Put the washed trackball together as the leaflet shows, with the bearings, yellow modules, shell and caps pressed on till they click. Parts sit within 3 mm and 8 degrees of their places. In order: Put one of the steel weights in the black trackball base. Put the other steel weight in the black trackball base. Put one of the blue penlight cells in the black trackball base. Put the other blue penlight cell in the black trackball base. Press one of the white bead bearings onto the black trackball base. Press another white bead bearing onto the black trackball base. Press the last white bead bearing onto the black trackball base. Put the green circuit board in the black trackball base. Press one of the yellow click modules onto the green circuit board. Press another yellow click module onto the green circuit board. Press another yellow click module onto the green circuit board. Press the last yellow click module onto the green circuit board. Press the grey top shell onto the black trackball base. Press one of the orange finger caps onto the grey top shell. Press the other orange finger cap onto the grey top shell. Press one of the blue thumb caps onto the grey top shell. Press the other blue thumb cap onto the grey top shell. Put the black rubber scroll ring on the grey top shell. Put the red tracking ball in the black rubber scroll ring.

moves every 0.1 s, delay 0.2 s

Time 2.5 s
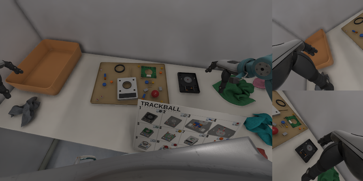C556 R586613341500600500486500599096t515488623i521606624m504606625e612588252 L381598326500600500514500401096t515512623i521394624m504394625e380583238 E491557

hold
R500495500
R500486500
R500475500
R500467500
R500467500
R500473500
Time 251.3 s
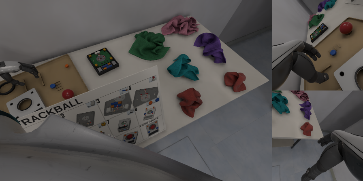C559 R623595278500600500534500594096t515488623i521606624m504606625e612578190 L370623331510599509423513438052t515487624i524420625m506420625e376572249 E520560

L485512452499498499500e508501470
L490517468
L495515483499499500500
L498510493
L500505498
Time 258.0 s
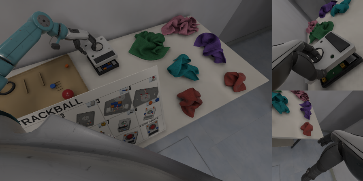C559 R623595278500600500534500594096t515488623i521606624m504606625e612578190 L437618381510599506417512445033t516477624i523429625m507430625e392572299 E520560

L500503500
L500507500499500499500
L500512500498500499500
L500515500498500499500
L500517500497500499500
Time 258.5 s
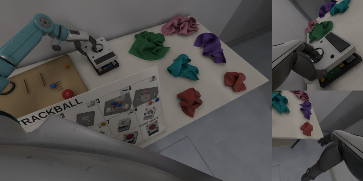C559 R623595278500600500534500594096t515488623i521606624m504606625e612578190 L437621381511599505417512445033t516477624i523429625m507430625e393574299 E520560

L501517500497500499500
L501513500498500499500
L500508500
L499504500
hold
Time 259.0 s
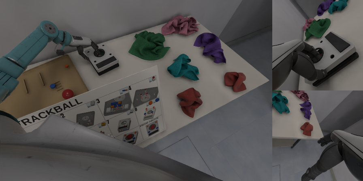C559 R623595278500600500534500594096t515488623i521606624m504606625e612578190 L437629381513599501417511445033t516477624i523429625m507430625e397577300 E520560

hold
L500500500499500500500
hold
hold
hold
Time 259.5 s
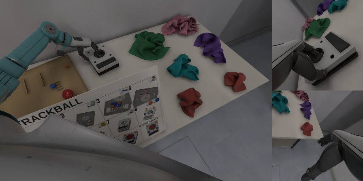C559 R623595278500600500534500594096t515488623i521606624m504606625e612578190 L437629381513599500417511445033t516477624i523429625m507430625e397577301 E520560

L501501500
L501503501501501499500
L500504501
L500503500
L500502500
L500502500
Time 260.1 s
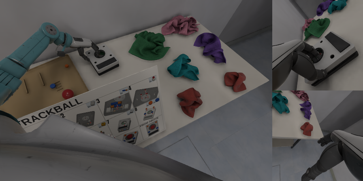C559 R623595278500600500534500594096t515488623i521606624m504606625e612578190 L438631381513599501417512446033t516477624i523429625m507430625e398577301 E520560

L500502500
L499502500
L499502500
Lt500477493
L501500499
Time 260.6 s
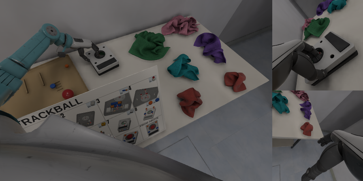C559 R623595278500600500534500594096t515488623i521606624m504606625e612578190 L437632381513599501417512445033t516477624i523429625m507430625e398578301 E520560

hold
L501500500
L501500501
hold
L500500501
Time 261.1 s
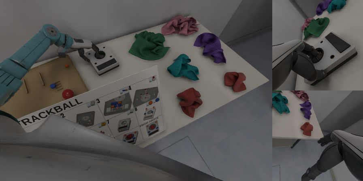C559 R623595278500600500534500594096t515488623i521606624m504606625e612578190 L438632381513599501417512445033t515478624i523430625m507430625e398578301 E520560

hold
L499500501
L499500500
hold
L500501500t502476493
L501502500
L501503500
L500504500
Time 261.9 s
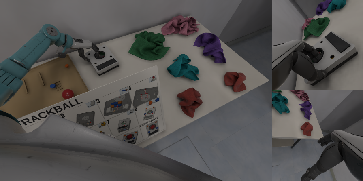C559 R623595278500600500534500594096t515488623i521606624m504606625e612578190 L437632381513599501417512445033t515478624i523430625m507430625e398578301 E520560

hold
hold
L500500500
hold
hold
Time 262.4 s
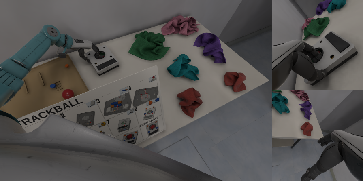C559 R623595278500600500534500594096t515488623i521606624m504606625e612578190 L437633381513599501417512445033t515478624i523430625m507430625e399578301 E520560

hold
Lt502480495i500509498m499511497
Lt501491499i500504500m500504499
Lt500501500i500499500m500499500
Lt500501500
Lt500501500i500498500m500498500
L500501500t500502500i500498500m500498500
Lt500504500i500495500m500495500
Li500495500
Lt500502500i500497500
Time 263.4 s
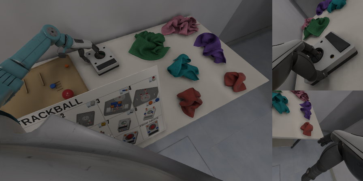C559 R623595278500600500534500594096t515488623i521606624m504606625e612578190 L437633381513599501417512445039t515481624i524427625m507427626e399578301 E520560

hold
hold
L500492500
L501483500t500501500i500499500m500499500
L505485501500500501500t500507500i500493500m500493500
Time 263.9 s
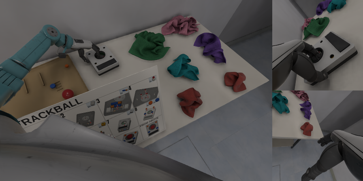C559 R623595278500600500534500594096t515488623i521606624m504606625e612578190 L437632381513599501417512445045t515483624i524423625m507423626e398578301 E520560

L511493502500500503500t500512500i500488500m500488500
L518499504500499505500t500515500i500485500m500485500
L524500506500499507500
L523501506500500506500
L517501505500500505500
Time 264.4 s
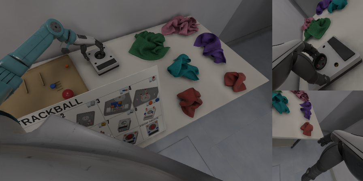C559 R623595278500600500534500594096t515488623i521606624m504606625e612578190 L444628383506600501417506445075t515498625i524408625m507408626e400577303 E520560

L509502502500500503500
hold
L501500500
hold
hold
L500502500
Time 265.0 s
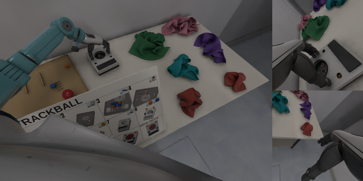C559 R623595278500600500534500594096t515488623i521606624m504606625e612578190 L449628384501600501417502445079t515500624i524406625m507407626e403577306 E520560

L500504500
L500505500
L500504500
L500504500
L500504500
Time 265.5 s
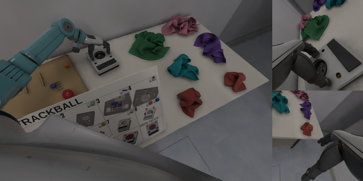C559 R623595278500600500534500594096t515488623i521606624m504606625e612578190 L449630384502600501417502445079t515500624i524406625m507407626e403577306 E520560

L500505500
L500507500m499499500
hold
Lm499498500
Lt500498500
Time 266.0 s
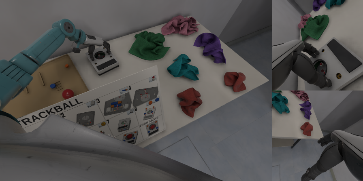C559 R623595278500600500534500594096t515488623i521606624m504606625e612578190 L449630384501600501417502445080t515502624i524406625m506407625e404578306 E520560

Lt500497500
hold
L498503499m500497500
L497498498
L492492494t501497501
L485485489t500496500i500502500m500501500
L473488480t500492500i500507500m500508500
L462495471t500488500i500512500m500512500
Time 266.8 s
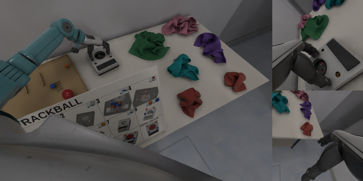C559 R623595278500600500534500594096t515488623i521606624m504606625e612578190 L447628382501600501417502445078t515499624i524406625m506404625e399576303 E520560

L453500465t500488500i500512500m500512500
L449500462500499499500t500489500i500512500m500512500
L453500464t500491500i500512500m500512500e462463467
L460500469t500491500i500507500m500512500e472465475
L465501472t500498500i500505500m500505500e483484474
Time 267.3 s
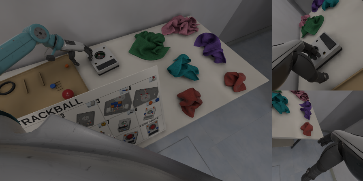C559 R623595278500600500534500594096t515488623i521606624m504606625e612578190 L424626365502600502417503444046t515483624i524423625m506421625e378564285 E520560

L462502469t500497500i500503500m500504500e489503465
L457502465i500502500m500501500
L451501463t500490498i500505499m500505499
L449501461t500498500i500502500m500501500
L447502459499500500500i500499500
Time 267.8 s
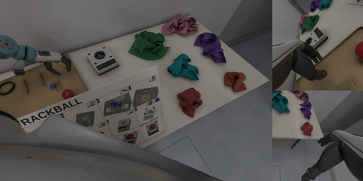C559 R623595278500600500534500594096t515488623i521606624m504606625e612578190 L403625349503600502417503444032t515477624i524430625m506430625e372562266 E520560

L447502458
L447502459t500502500e501500472
L448503459e501497477
L448503459e501496482
L448503458499499500500
